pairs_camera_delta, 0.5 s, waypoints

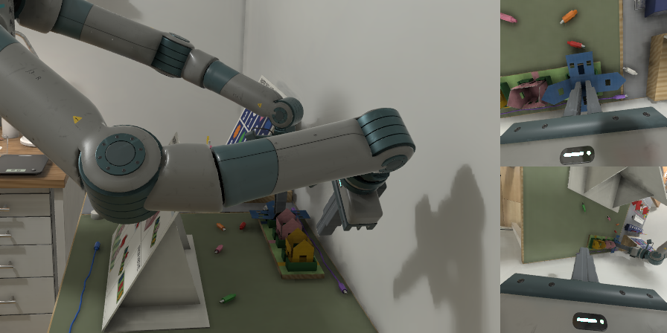R 127 102 1024, -19 53 83, -14 -85 51, 0. L 76 114 1575, -5 95 30, -14 -30 94, 11. Base. Camera 1412, 5 -95 -29

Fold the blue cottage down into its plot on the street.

R: position x=+0 y=+0 z=+1 | L: position x=+0 y=+7 z=+1 rotation rx=-0.4 ry=+0.0 rz=+0.2 | base forward=+0 left=+0 turn_left=+0.0
